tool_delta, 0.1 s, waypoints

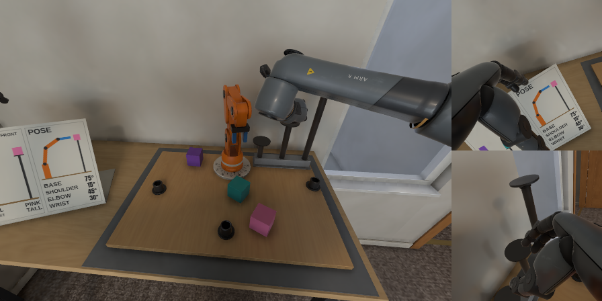R 180 258 550, -12 64 75, 99 0 16, 51, tips 17 13 123, 27 81 125, 6 81 125, -13 40 67. L -537 164 373, 17 99 4, 25 0 -97, 96, tips 17 13 122, 29 -106 123, 6 -107 125, -13 -40 67. Base. Head 1 36. Camera 528, 0 59 81, 100 0 0

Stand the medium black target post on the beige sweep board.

R462539533491515506501t500500500i500500500m500500500r500500500 L499500501t500500500r500500500 B500500500 E505499
